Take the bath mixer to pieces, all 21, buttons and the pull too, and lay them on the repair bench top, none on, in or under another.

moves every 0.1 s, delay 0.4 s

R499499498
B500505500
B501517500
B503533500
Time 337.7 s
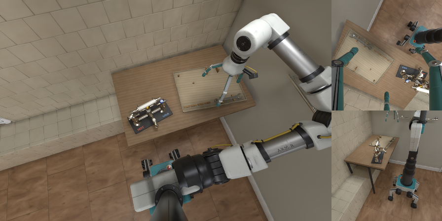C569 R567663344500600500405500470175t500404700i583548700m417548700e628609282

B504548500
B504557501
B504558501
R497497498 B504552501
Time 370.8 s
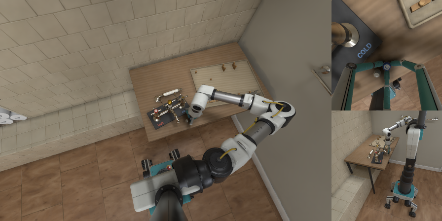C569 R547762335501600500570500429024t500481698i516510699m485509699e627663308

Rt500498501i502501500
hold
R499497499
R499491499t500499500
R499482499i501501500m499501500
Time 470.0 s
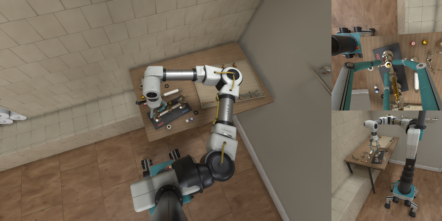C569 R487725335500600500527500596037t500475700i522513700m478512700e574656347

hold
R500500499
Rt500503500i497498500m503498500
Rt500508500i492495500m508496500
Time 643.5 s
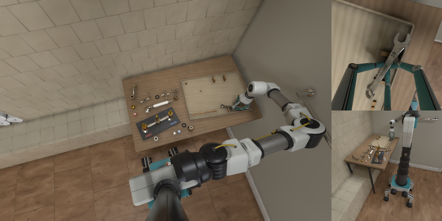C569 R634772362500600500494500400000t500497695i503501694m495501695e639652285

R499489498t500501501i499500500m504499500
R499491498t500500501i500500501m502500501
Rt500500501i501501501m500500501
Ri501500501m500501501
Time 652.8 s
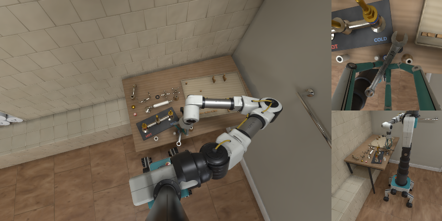C569 R524755312493600499599507485011t500482699i505507696m497507696e614677324

R437492469502485501500e410521531
R437492471502487502500
R443494477501491502500
R450496485
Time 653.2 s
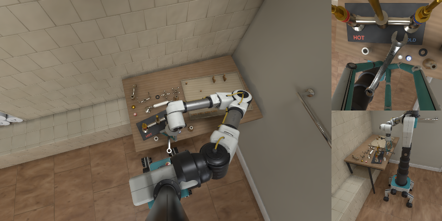C569 R504752301491600498600509504010t500482699i504507696m496507696e586689339

R464499495500498501500
R476500501
R488500503
hold
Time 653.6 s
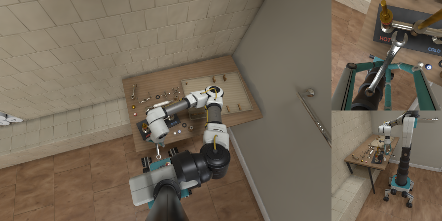C569 R484750293490600499598510518010t500481699i504507696m496507696e559694345

hold
hold
hold
R499499500501500500500
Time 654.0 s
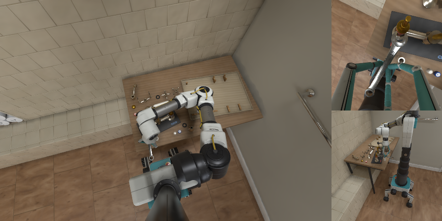C569 R477751293490599498598510519010t500482699i504507696m496507696e554695346

R499499501502501502500
R499500502
R498499503
R498499504501501501500
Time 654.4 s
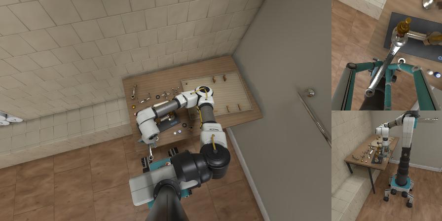C569 R476751293490599498598511519010t500482699i504507696m496507696e554695346

R496499505
R496499505
R496499506i478483487m522482487
R496499507
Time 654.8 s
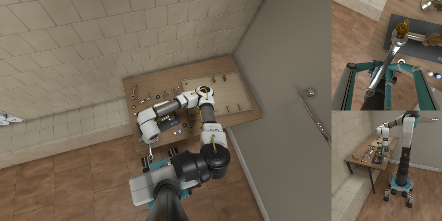C569 R476751294488599500598512518010t500482699i504507696m496507696e555694346

R500499499
Ri481482488
hold
R500499498500500500500
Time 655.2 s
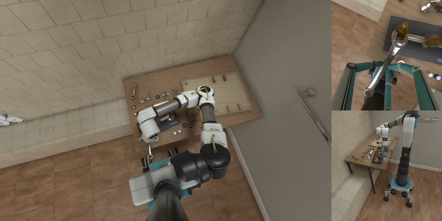C569 R475751296487599500598512518011t500482699i503508696m496508696e555694346

hold
hold
R502498494
R504497491
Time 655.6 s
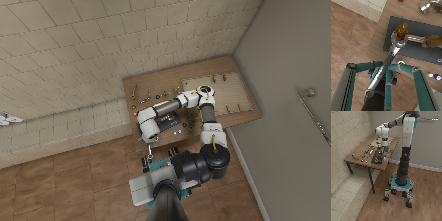C569 R475751295487599501598512518011t500482699i503508696m496508696e555694346

R504498491
R502498494
hold
hold
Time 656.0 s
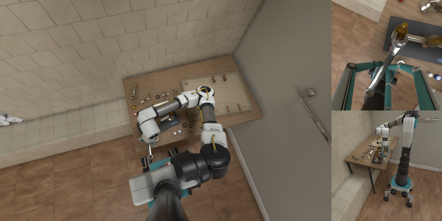C569 R476751294487599500598513518011t500482699i503508696m496508696e555695345

hold
R499499500
R498499503499499500500
R497498505499498500500
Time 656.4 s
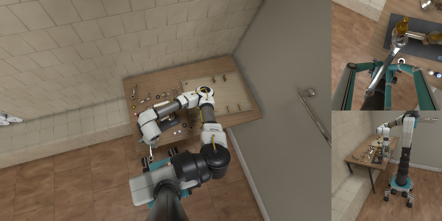C569 R477751293487599500598513518011t500482699i503508696m496508696e555695345

R497498506
R497498505
R496499505
R496499505
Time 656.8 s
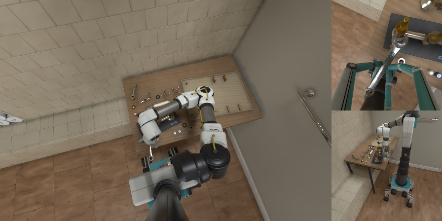C569 R477751293487599500598513518011t500482699i503508696m496508696e556695345

R496499505
R497499505
hold
hold
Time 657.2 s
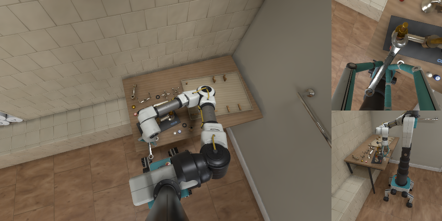C569 R476751295487599499597513519011t500482699i503508696m496508696e556694346

hold
hold
hold
hold
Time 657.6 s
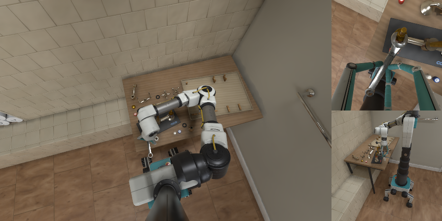C569 R475751297487599499597513519011t500482699i503508696m496508696e557693346

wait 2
R501499499500497500500
R504499500500493500500
R507499502500488499500
R510499504500485499500
R513499506500483499500i480483488
R516499508500481500500
R518499510500479500500
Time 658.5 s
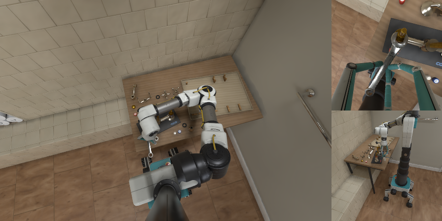C569 R476751298487599499596513524011t500482699i503508696m496508696e559693346

R518499511500478499500
R518499513500477499500
R516499514500477499500
R514499514500477500500
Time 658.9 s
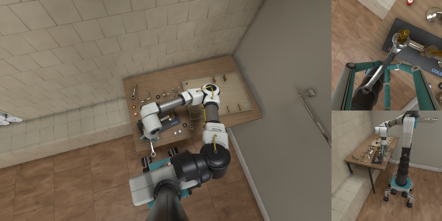C569 R480751300488599496590513542010t500480699i502506695m495505696e566690347

R511499513500480500500
R506499508500486500500
R503498504
R500498500
